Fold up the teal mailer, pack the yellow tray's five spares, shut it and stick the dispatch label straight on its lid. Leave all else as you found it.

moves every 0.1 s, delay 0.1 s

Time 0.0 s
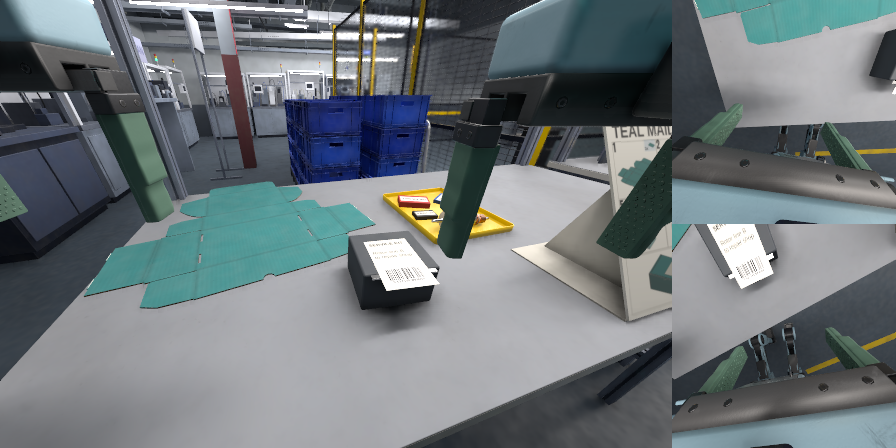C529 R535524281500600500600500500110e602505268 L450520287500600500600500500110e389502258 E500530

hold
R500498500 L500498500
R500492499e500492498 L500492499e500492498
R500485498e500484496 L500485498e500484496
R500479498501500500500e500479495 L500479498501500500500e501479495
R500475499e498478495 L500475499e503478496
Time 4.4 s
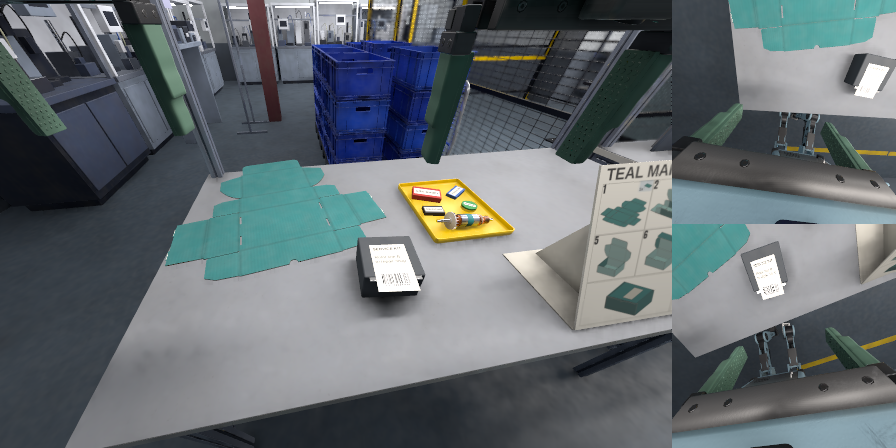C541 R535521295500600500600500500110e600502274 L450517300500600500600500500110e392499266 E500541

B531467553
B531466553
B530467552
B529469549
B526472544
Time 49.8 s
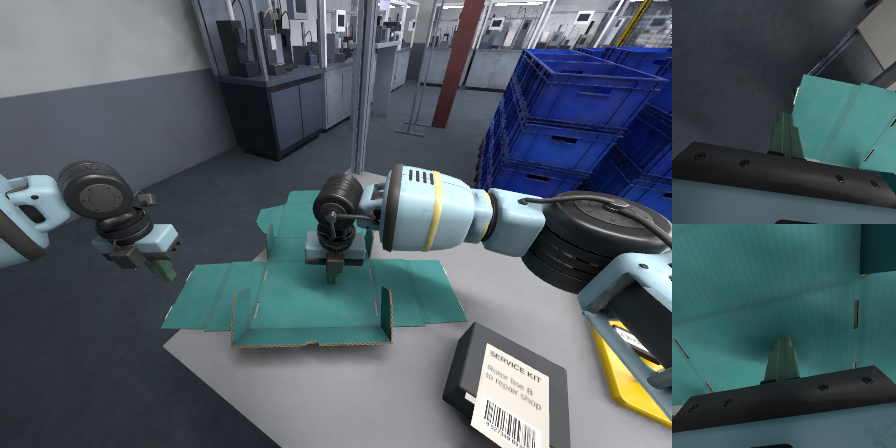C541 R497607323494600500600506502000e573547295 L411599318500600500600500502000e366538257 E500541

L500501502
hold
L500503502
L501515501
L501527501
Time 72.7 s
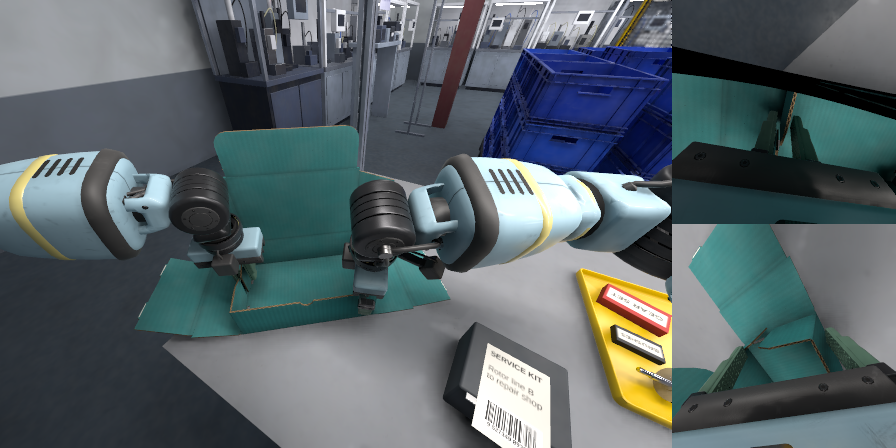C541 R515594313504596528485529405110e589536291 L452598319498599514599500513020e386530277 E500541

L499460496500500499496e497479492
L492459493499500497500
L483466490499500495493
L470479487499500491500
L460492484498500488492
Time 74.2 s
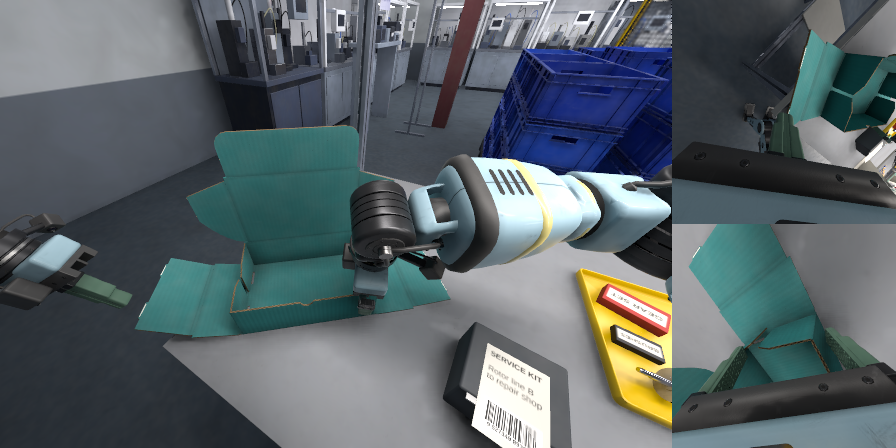C541 R516594313504596529485529405110e589536291 L410587297548588508587452513000e354542222 E500541

L500501501
hold
L501503501
L506516503
L512528504
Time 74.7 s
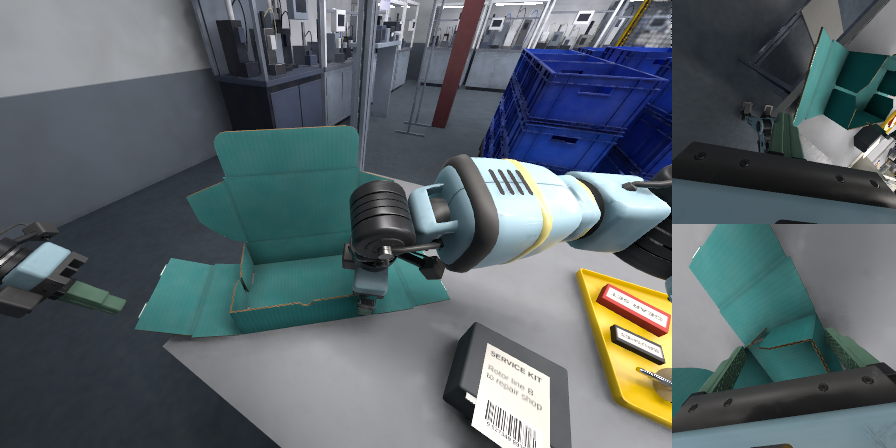C541 R515594313504596529485529405110e589536291 L409588296550586508585450513000e354543220 E500541

L517525505
L520515505
L518500504500500501500
L514488504
L513482503
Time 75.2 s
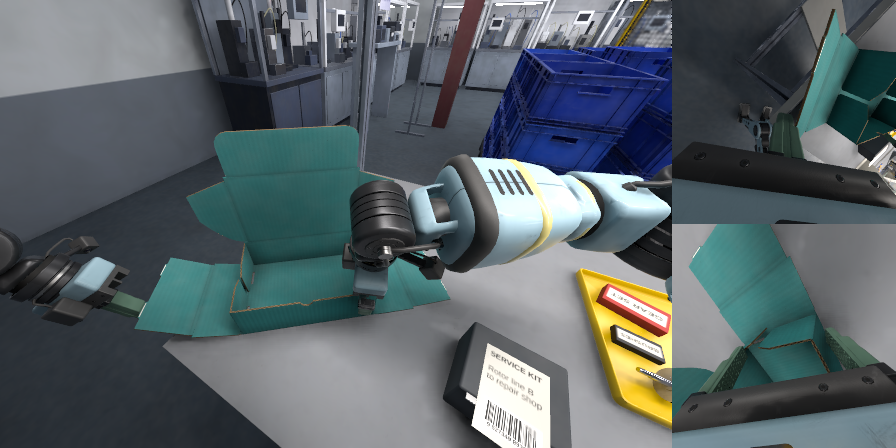C541 R515594313504596529485529405110e589536291 L417597298549587508586450513000e354543226 E500541

L514481503500500501500e501493509
L516482502e502491511
L517483502499500501500
L518485503499500501500
L517487504500500502500
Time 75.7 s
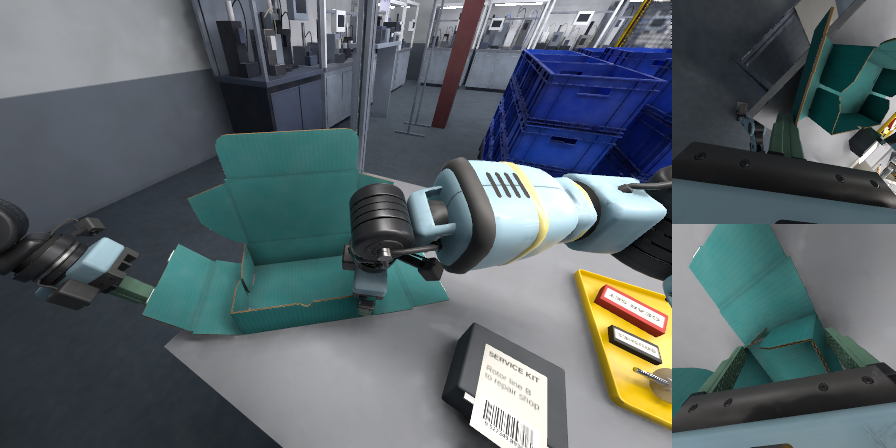C541 R515595314504596529485529405110e589537291 L425588299547588508587452514000e356541231 E500541

L511492503500500501500
hold
hold
hold
hold
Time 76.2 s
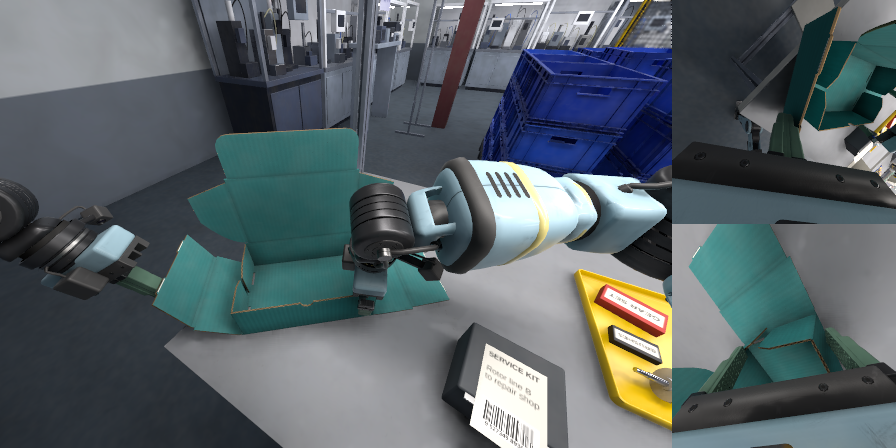C541 R515595314504596529485529405110e589537291 L430584300546588508587453514000e357539235 E500541

hold
L505499502497500500520
L511496502494500499535
Re500505501 L520492503493500500500e508490521
L527490504494500501534
L531491505494500504500
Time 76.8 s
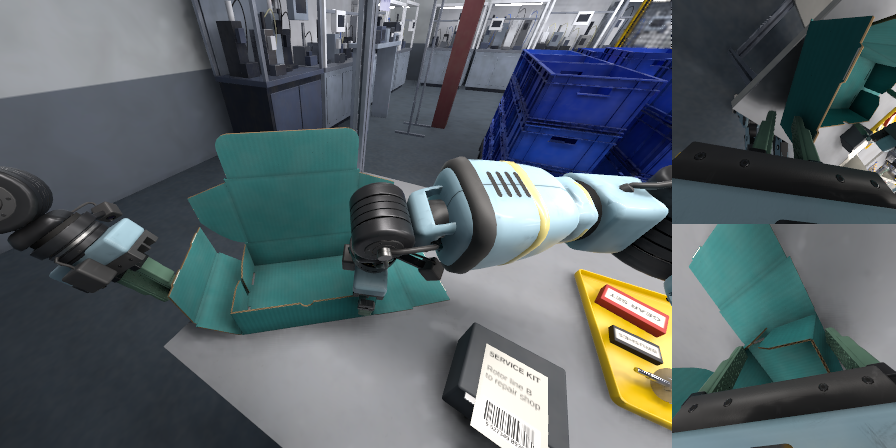C541 R516594313504596529485529405110e589536291 L434581300547588502587454517031e359536241 E500541

L533495505493501507520
L533500505493501510500
L532504506493502512500
L530508506494503514500
L528512505496503515500
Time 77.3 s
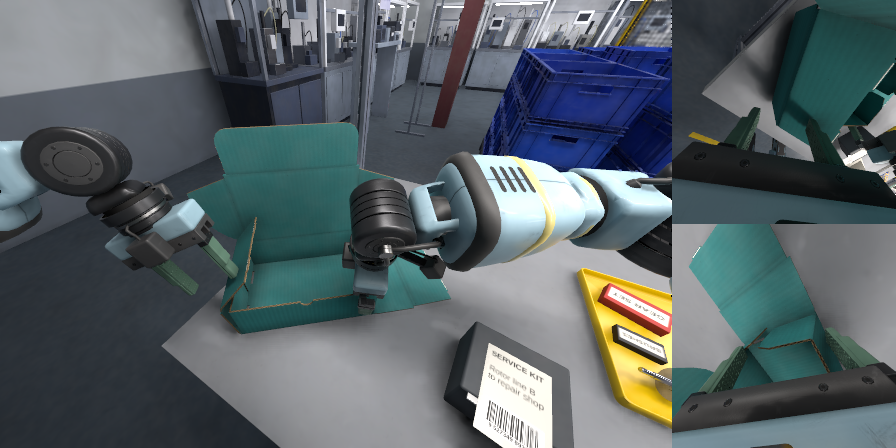C541 R516594313504596529486529405110e589535290 L451578302533594490593470520065e372528262 E500541

L520515505497503516500e537486532
L512517504497503515500
L506520504495503511500
L503524503492502507490
L500522502492501503500
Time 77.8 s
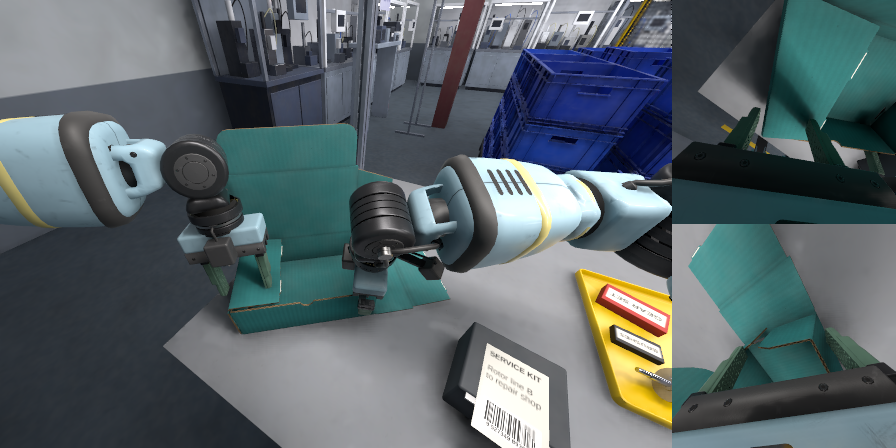C541 R515595314504596529486529405110e589535291 L461587304506598481599497516065e390524278 E500541

L497519501493500500482
L497518501494500498500
L497517500495500498493
L496514500495500499500
L496513500495500499492
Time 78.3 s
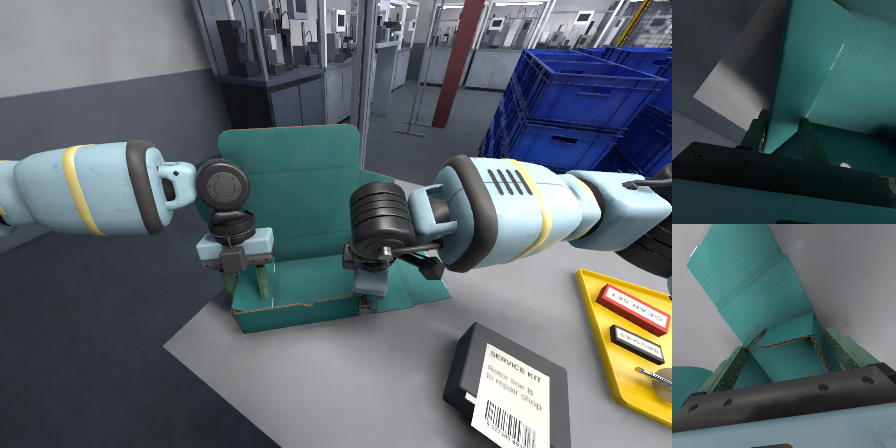C541 R515595314504596529485529405110e589536291 L460596304505595469599500516040e393530282 E500541

L495512500e498505500
L495513499499500500489e497502499
L493509499
L493506499500500500490
L492504500500500500490
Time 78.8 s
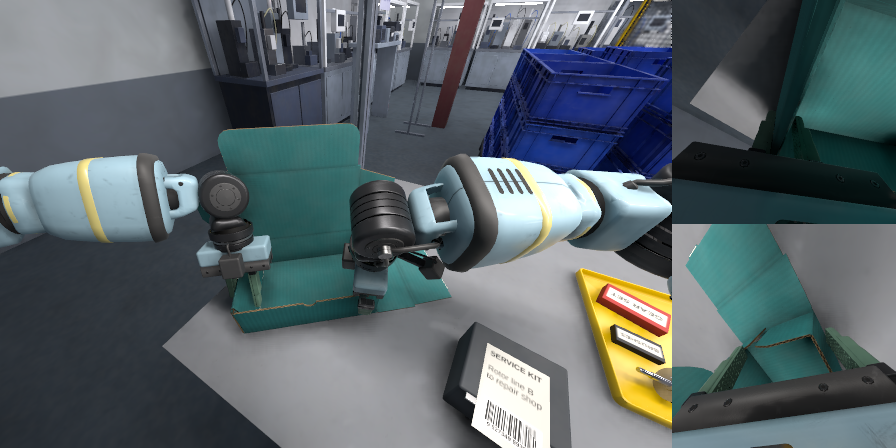C541 R515594314504596528485529405110e589535291 L458600304506593465599500516023e392532281 E500541

L491502500500500500490
L493500500500500501492
L496498500500500501493
L498498501500500501494
L498499501500500500494
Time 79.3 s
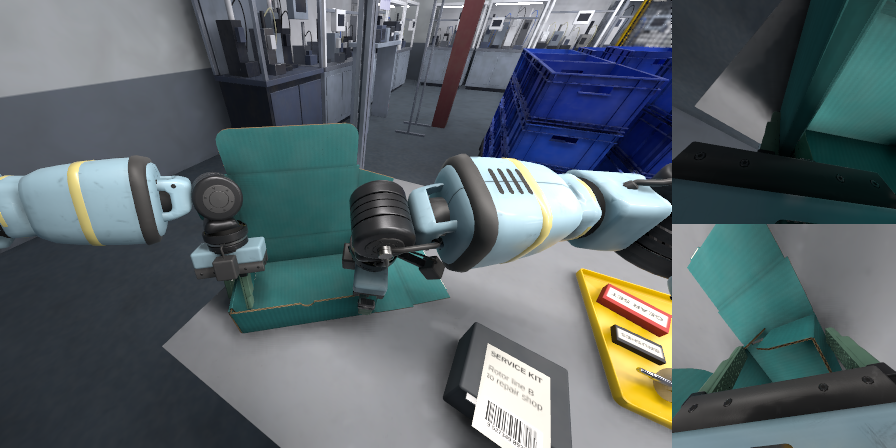C541 R515594313504596528485529405110e589535290 L455601304506594465599500516011e390532280 E500541

L498500501500500500495
L499500500500500500495
hold
hold
hold
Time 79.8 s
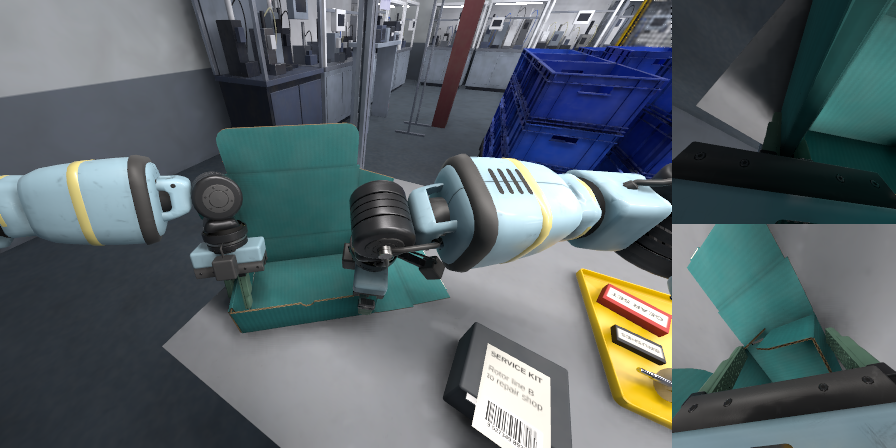C541 R515594313504596528485529405110e589535290 L455600304505594465599501516009e390532280 E500541

hold
hold
hold
L500503502500500499508
L501507503
